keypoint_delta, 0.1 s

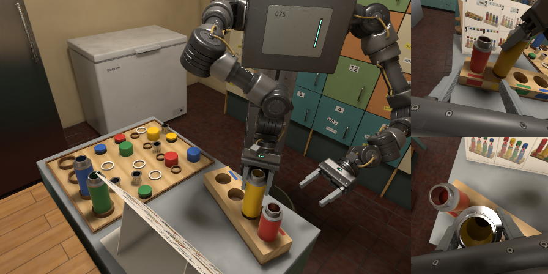R 172 609 610, -13 91 -40, -95 0 30, 60. L 352 619 606, -82 37 -43, -46 0 89, 74. Base. Camera 1550, 2 57 82, 100 -3 0

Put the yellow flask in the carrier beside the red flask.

R495503502496498501515502495 L500500500 B500500500
